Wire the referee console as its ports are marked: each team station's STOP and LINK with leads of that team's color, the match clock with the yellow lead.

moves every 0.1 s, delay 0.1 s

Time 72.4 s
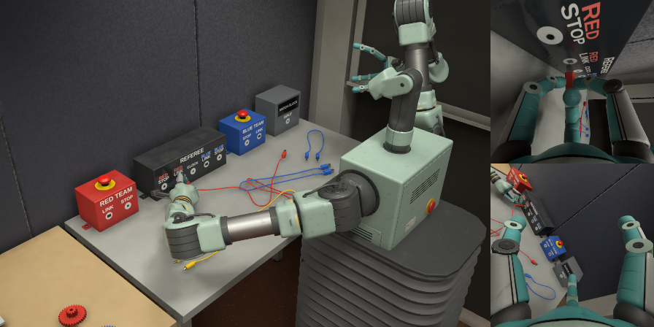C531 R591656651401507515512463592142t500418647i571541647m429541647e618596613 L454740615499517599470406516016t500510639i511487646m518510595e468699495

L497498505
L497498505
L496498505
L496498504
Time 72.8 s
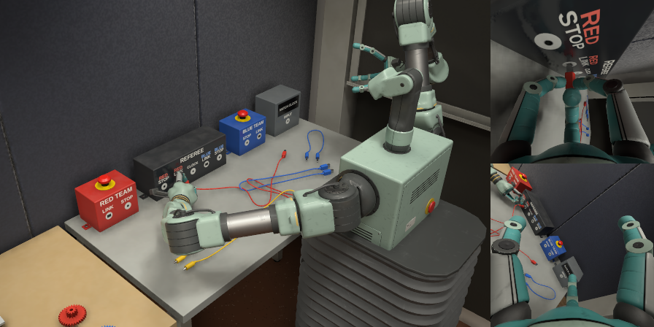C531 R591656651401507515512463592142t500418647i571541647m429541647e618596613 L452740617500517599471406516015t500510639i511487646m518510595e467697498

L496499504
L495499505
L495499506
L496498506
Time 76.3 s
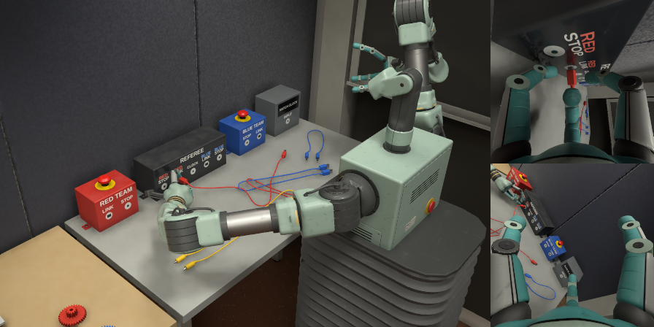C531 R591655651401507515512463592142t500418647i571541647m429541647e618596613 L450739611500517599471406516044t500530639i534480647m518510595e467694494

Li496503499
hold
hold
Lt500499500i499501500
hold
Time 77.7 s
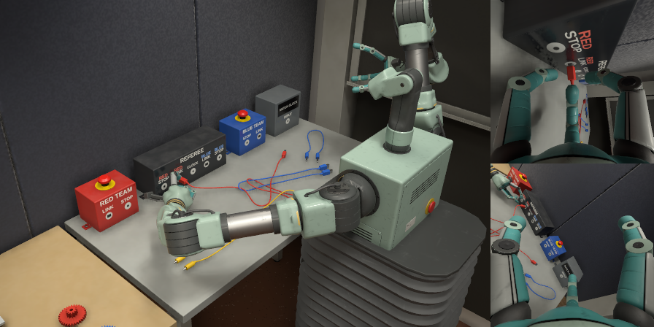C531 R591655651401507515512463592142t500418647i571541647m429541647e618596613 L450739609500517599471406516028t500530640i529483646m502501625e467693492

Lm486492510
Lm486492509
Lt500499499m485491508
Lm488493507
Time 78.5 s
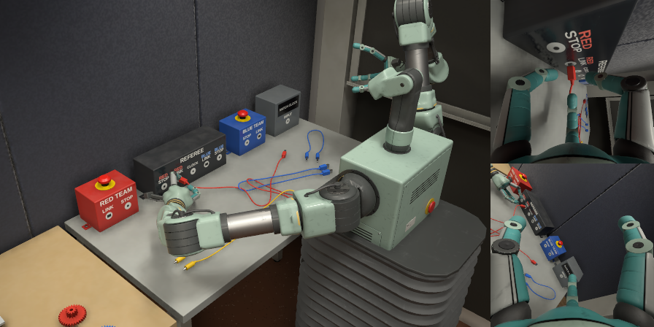C531 R591655651401507515512463592142t500418647i571541647m429541647e618596613 L450739609500517599471406516049t500534643i529483646m475486644e467693492

Lt500484499i492505500m505503502
Lt500474490m502501502
Lt500471483
Lt500475484m500500501
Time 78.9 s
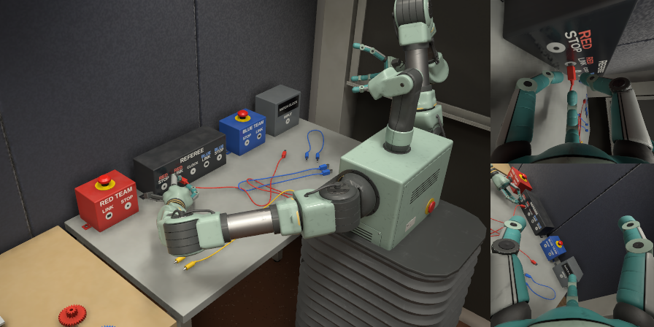C531 R591656651401507515512463592142t500418647i571541647m429541647e618596613 L450739609500517599471406516023t500512641i520488647m480488646e467693492

Lt500480485
Lt500484487
Lt500485488
Lt500486488
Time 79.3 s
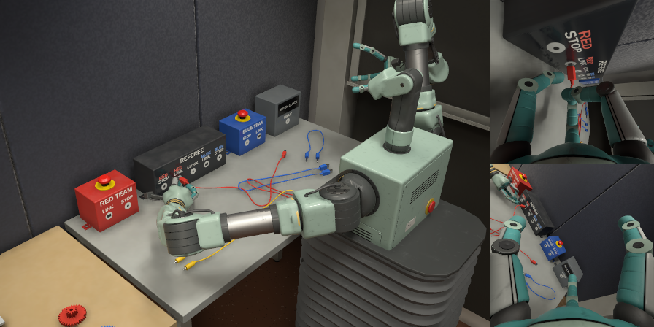C531 R591655651401507515512463592142t500418647i571541647m429541647e618596613 L450739609500517599471406516024t500486621i520489647m480488647e467693492

Lt500488483
Lt500493488
hold
Lt500500496
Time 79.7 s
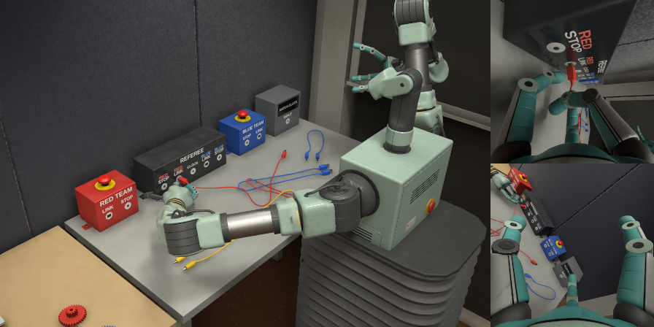C531 R591655651401507515512463592142t500418647i571541647m429541647e618596613 L450739609500517599471406516033t500472605i520489647m480488647e467693492

Lt500500496
L501497500499499500500t500500496
L502492501495497500500t500500497
L504487502491494499500
L506484503487492498500
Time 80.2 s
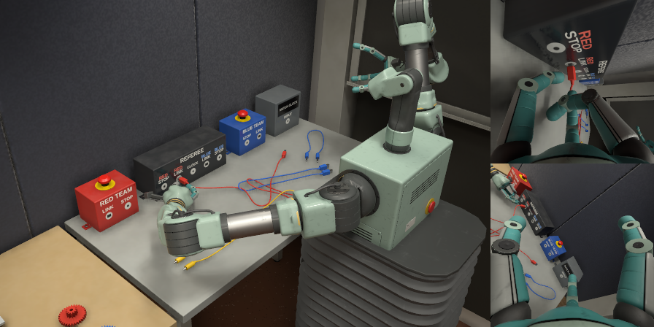C531 R591656651401507515512463592142t500418647i571541647m429541647e618596613 L450738609499519598471406518034t500472600i520489647m480488647e467692491

L508485504486492498500e506523486
L508486503486492498500t500500501e507530490
L507487501486492498500e505524496
L505486501486491499500t500500502e501508504
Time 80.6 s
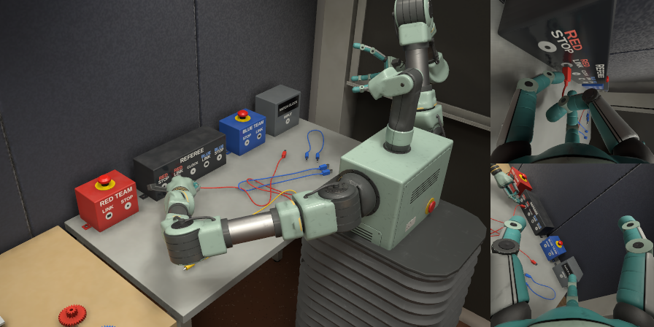C531 R591655651401507515512463592142t500418647i571541647m429541647e618596613 L452734610492533594467410528034t500472600i520489647m480488647e469699487

L505487503481487498500e496493516
L507488506476483497500t500500502
L508490508471480497500
L509492508468478496500
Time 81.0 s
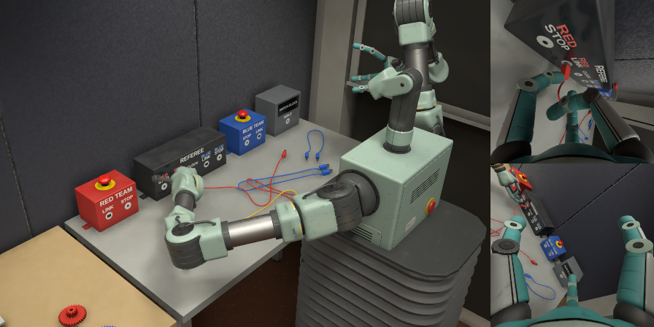C531 R591656651401507515512463592142t500418647i571541647m429541647e618596613 L453732611481551584460418541034t500472602i520489647m480488647e468696493

L509491508466478496500
L510490508466478496500
L509492507469479497500
L507496507473482497500
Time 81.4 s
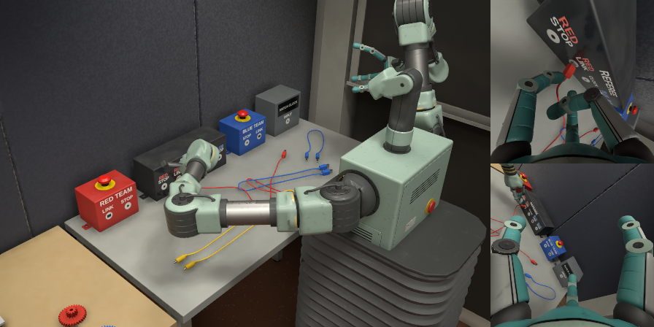C531 R591656651401507515512463592142t500418647i571541647m429541647e618596613 L455730613468576556446437555034t500472602i520489647m480488647e466683513

L503503506480487498500
L500509505
L497516504
L496519503
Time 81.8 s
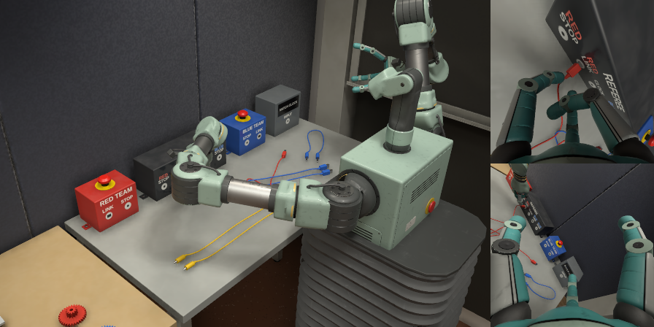C531 R591656652401507515512463592142t500418647i571541647m429541647e618596613 L456732615464586535437450559034t500472602i520489647m480488647e469678525

L496519503
L497516502
L498510502
hold
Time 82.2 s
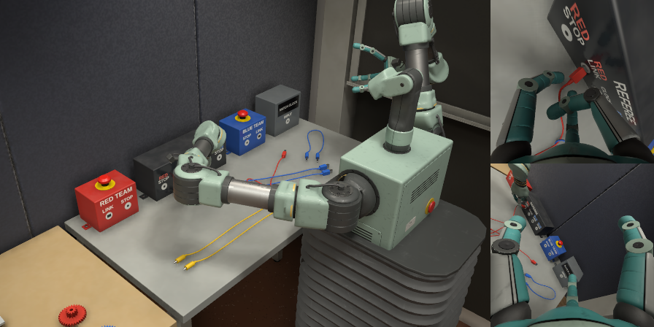C531 R591656651401507515512463592142t500418647i571541647m429541647e618596613 L454738616464587534437450559034t500472602i520489647m480488647e469681526

hold
hold
hold
hold
hold
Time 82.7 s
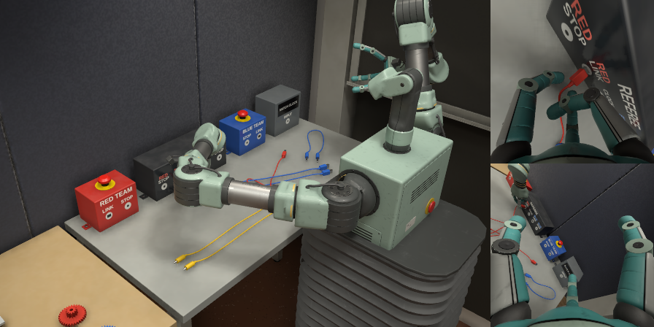C531 R591656651401507515512463592142t500418647i571541647m429541647e618596613 L454739616464587534437450559034t500472602i520489647m480488647e469682526

hold
hold
hold
hold
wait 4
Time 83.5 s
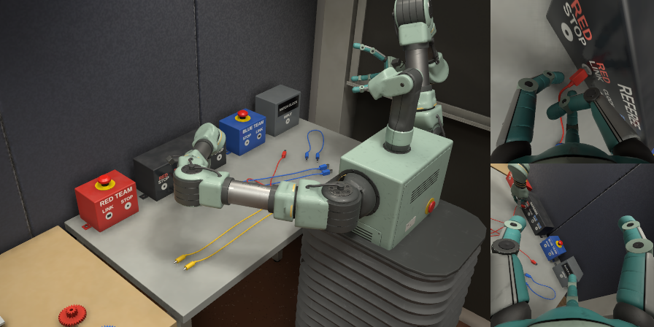C531 R591656651401507515512463592142t500418647i571541647m429541647e618596613 L454739616464587534437450559034t500472602i520489647m480488647e469682526

Li492504501m508505501
hold
L500499499i492504501m508505501
Li491505499m509505499
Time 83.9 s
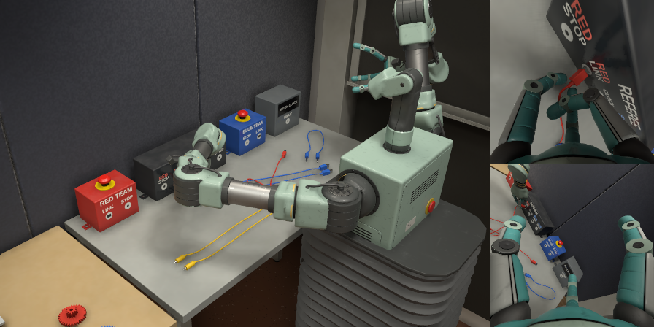C531 R591656651401507515512463592142t500418647i571541647m429541647e618596613 L454739616464587534437450559023t500472602i513492648m487493648e469682526

hold
Lm505503498
Li495503498m507504496
Li493504497m510505495
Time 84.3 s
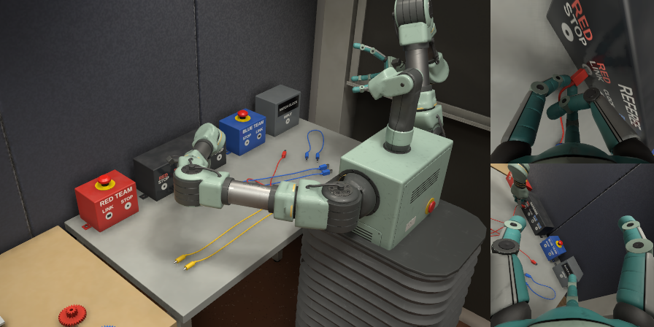C531 R591656651401507515512463592142t500418647i571541647m429541647e618596613 L454739616464587534437450559017t500472603i509495648m490495648e469682526

L500498499i491505496m512506493
Lt500500499i489506494m514506492
Li488506493m516506491
Li486505492m517506490
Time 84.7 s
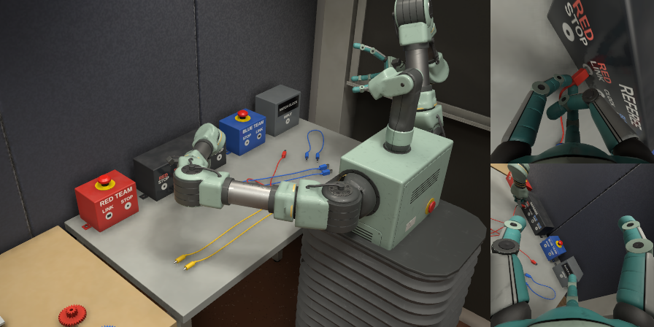C531 R591656651401507515512463592142t500418647i571541647m429541647e618596613 L454739616464587534437451559015t500472602i509497647m491497647e469682526

hold
hold
L497497502
L495497504
L493496507
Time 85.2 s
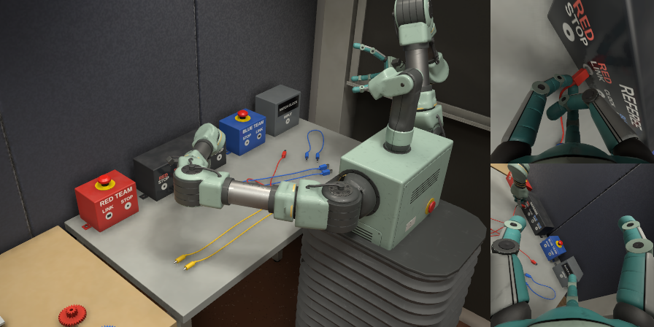C531 R591656651401507515512463592142t500418647i571541647m429541647e618596613 L454739616464587533436451560015t500472602i509497647m492496647e469682526

L491496508501500501500t500500498i498499499m502499499
L489496509i496500498m503501499
L488496510t500500499i494504497m504504498
L488496510i491511495m506511496
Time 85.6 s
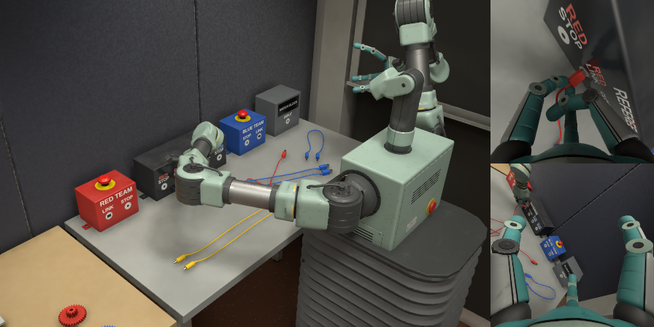C531 R592655651401507515512463592142t500418647i571541647m429541647e617596613 L452738618464587533436451560023t500472600i509488648m491488648e470682528

L487496510t500500502i491517494m508518494
L487496510
L486495512502500502500
L485496512
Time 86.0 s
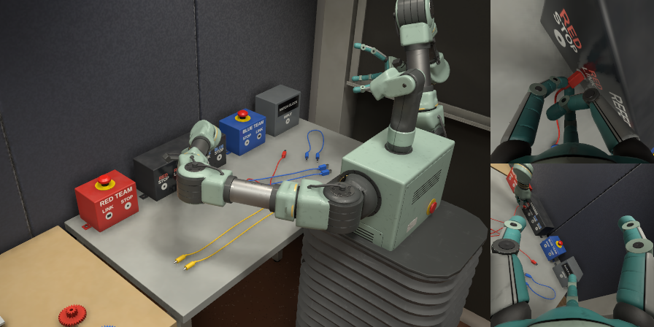C531 R592655651401507515512463592142t500418647i571541647m429541647e617596613 L451738619465588533436452560024t500472602i509487649m490487649e470682530

hold
L487497510t500500501
hold
hold
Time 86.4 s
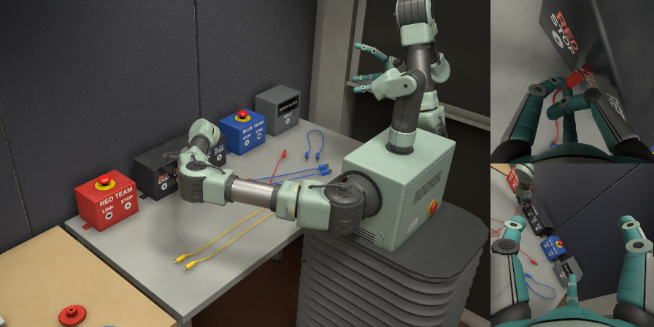C531 R592655651401507515512463592142t500418647i571541647m429541647e617596613 L451738619466588532435453560027t500472602i509485649m491485649e470682531

L491498506
L494499503
L497500501
L499500499
L501500497
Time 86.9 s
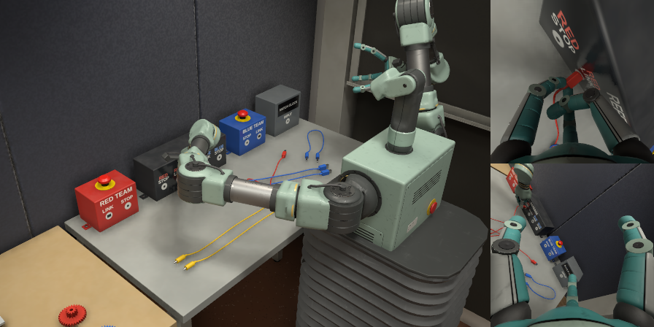C531 R592655651401507515512463592142t500418647i571541647m429541647e617596613 L451738619465588533436452560024t500472603i509487649m491488649e470682529

L502499496
L502498497
hold
Li491510494m509511494
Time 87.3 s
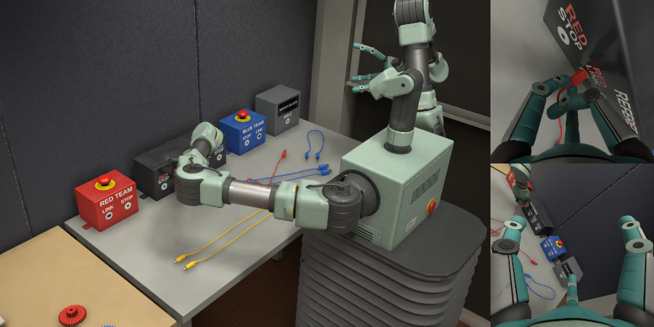C531 R591656652401507515512463592142t500418647i571541647m429541647e617596613 L453739617464587533436451559017t500472603i509496648m490496649e469682527

Li491508494m509509494
Li490507494m510508494
hold
Lt500500498i506497500m494497500
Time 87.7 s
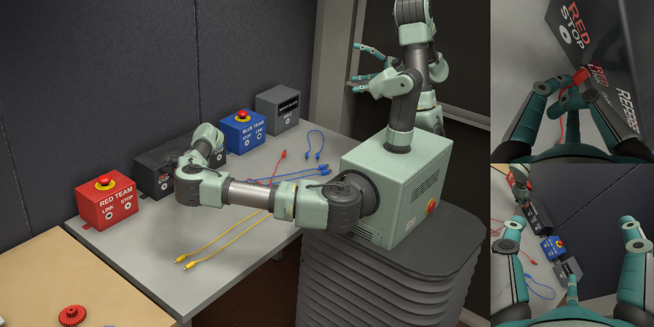C531 R591656651401507515512463592142t500418647i571541647m429541647e617596613 L453739617464587534436451559016t500472603i509497648m490497648e469682527

Li508496500m492496500
L498496501t500500498i508496500m492496500
Li508496499m492497499
Li506496500m493496499
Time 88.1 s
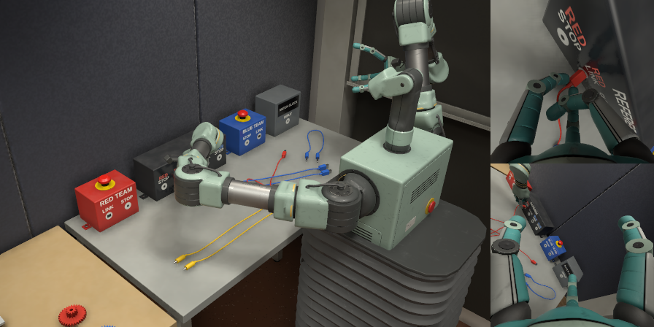C531 R591656652401507515512463592142t500418647i571541647m429541647e618596613 L452738618463587534437450559026t500472600i515493648m483493648e469682527

Lt500500501i504497500m497496499
hold
Lt500500502i500498500m501498500
Li500499499
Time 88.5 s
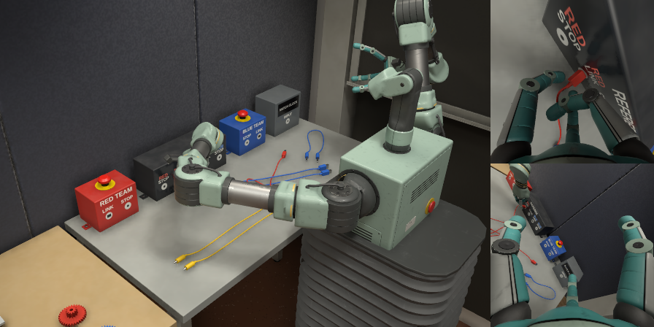C531 R591656651401507515512463592142t500418647i571541647m429541647e618596613 L452738618463586534437450559034t500472602i520489647m480488647e469682527

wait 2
L503490497
L505481495
L507473493
L508470493
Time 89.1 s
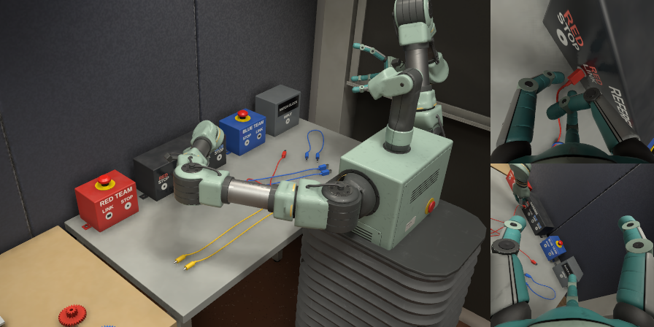C531 R591656651401507515512463592142t500418647i571541647m429541647e618596613 L453735617463586534437450559034t500472602i520489646m480488647e469680526

L508469493
L508471493
L506478494
hold
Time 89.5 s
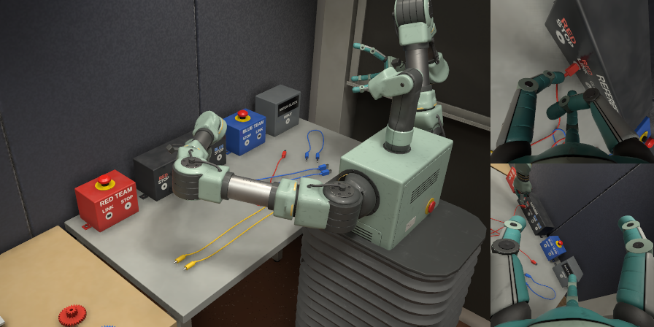C531 R591656651401507515512463592142t500418647i571541647m429541647e618596613 L455726615463586534437450559034t500472602i520489646m480488647e469674524

L502493498
hold
hold
hold
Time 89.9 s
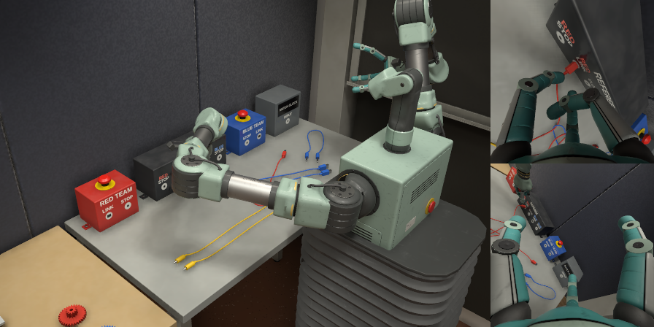C531 R591656651401507515512463592142t500418647i571541647m429541647e618596613 L455725614463586534437450559034t500472602i520489646m480488647e469673524

Lt500503510i510494500m491495499
Lt500516527
Lt500518527i508495500
Lt500518519
Lt500518513
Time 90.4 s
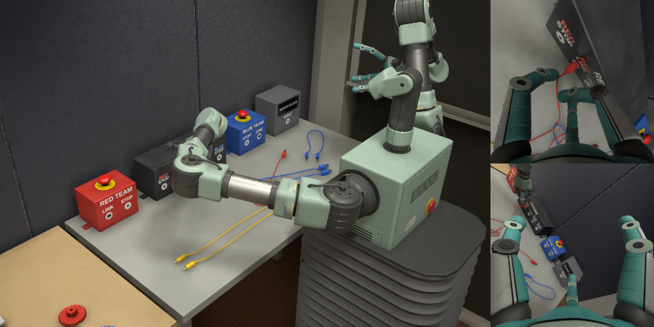C531 R591656651401507515512463592142t500418647i571541647m429541647e618596613 L455725614463586534437450559036t500489630i529483647m471484646e469673524

Lt500518510
Lt500514504
Lt500512502
Lt500512501
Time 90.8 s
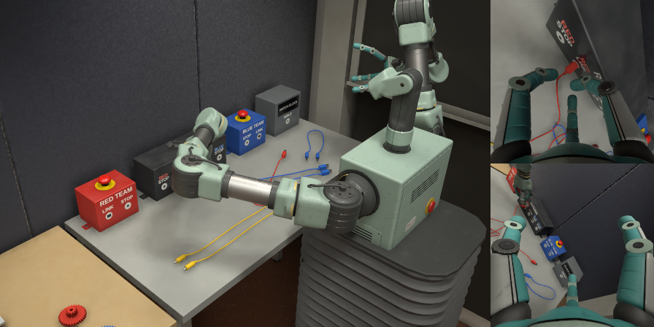C531 R591656651401507515512463592142t500418647i571541647m429541647e618596613 L455725614463586534437450559034t500508638i529483647m471483646e469673524

Lt500511501
Lt500512500
Lt500524506
Lt500521507
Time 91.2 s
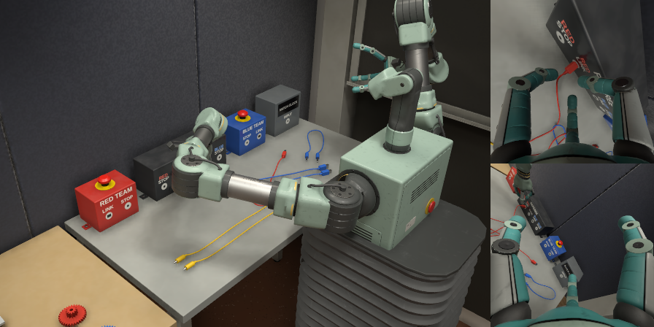C531 R591656651401507515512463592142t500418647i571541647m429541647e618596613 L455725614463586534437450559045t500524641i529483647m471483646e469673524

hold
Lt500502502i495503500m509505500
Lm509505502
Li496502500m517510493
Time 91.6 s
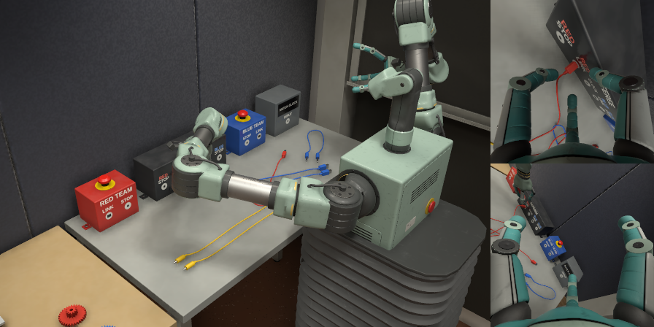C531 R591656651401507515512463592142t500418647i571541647m429541647e618596613 L455725614463586534437450559047t500537646i526485647m476486647e469673524

Lm517509492
Lm516509491
Lm515509490
Lm514508489
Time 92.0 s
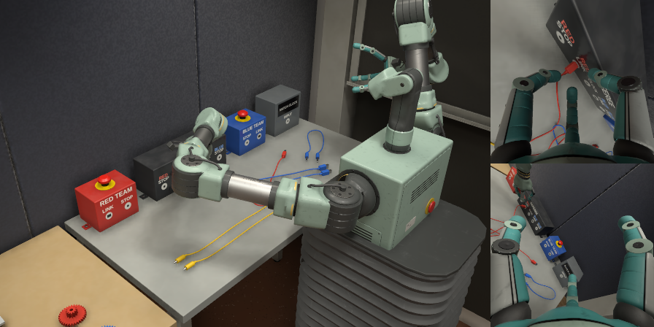C531 R591656651401507515512463592142t500418647i571541647m429541647e618596613 L455725614463586534437450559031t500536647i525486646m495497638e469673524

Lm513508488
Lm512507487
Lm511507486
Lm510506486
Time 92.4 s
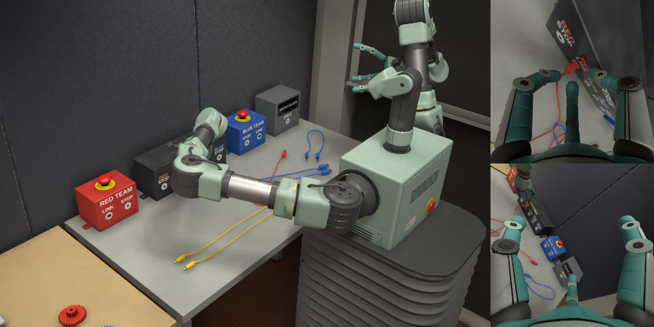C531 R591656651401507515512463592142t500418647i571541647m429541647e618596613 L455725614463586534437450559035t500536647i525486646m510506622e469673524

Lm509505486
Lm506503488
Lm503501490
Lt500495497m501500492
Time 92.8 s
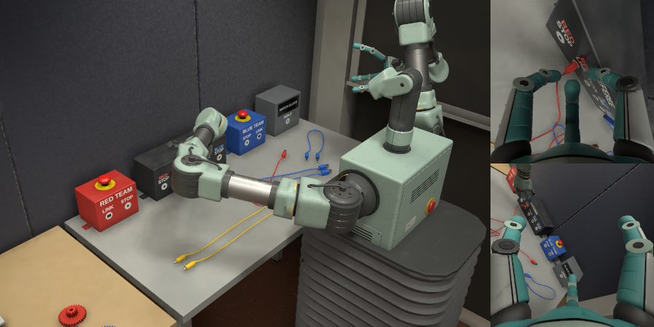C531 R591656651401507515512463592142t500418647i571541647m429541647e618596613 L455725614463586534437450559042t500536647i525486646m519511607e469673524

L501499499500501501500t500496497m500500493
L507498502501505502500m500500493
L514498505501511505500t500497497m499500493e500499500
L524497509502520508500t500497497e500499500
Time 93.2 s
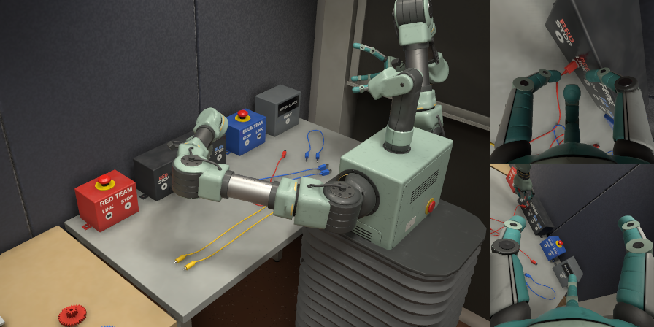C531 R591656651401507515512463592142t500418647i571541647m429541647e618596613 L457725615463586536440448561038t500531643i525486646m519511598e469673524

L533497513502528512500t500496497
L538497516502533514500t500497498m500500499
L541497517503535514500
L542497518503536514500
